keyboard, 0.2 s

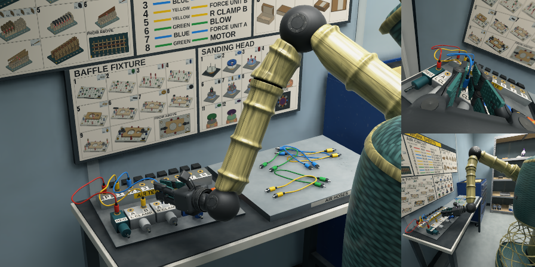R -120 809 1428, -71 19 68, 69 -1 72, 13. Base. Camera 931, -1 41 91, 100 2 0

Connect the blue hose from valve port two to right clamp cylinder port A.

> d1 f6 w6 i3 e4 j3 x6
